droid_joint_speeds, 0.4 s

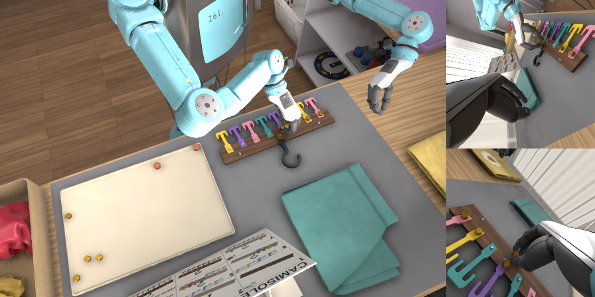R joints 72 20 -101 110 27 -96 114, 431 -62 55, 0 0 -100, 95 -31 0, 7, tips 15 35 124, 24 58 125, 6 55 125. L joints 65 15 -38 50 86 -73 -107, 634 96 147, 44 -26 -86, 34 93 -10, 10, tips 15 -34 124, 21 -59 125, 4 -59 125. Torso joints 321. Base. Camera 651 -587 880, -34 35 -87, 77 63 -5

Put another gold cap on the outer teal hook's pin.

[0.00, -0.24, -0.01, -0.23, 0.05, 0.01, 0.02, 1.00, 0.000, 0.000, 0.000, 0.000, 0.000, 0.000, 0.000, 0.000, 0.000, 0.00, 0.00, 0.00, 0.01, 0.00, 0.00, 0.01, 0.89, 0.000, 0.000, 0.000, 0.000, 0.000, 0.000, 0.000, 0.000, 0.000, -0.002, 0.000, 0.000, 0.000]
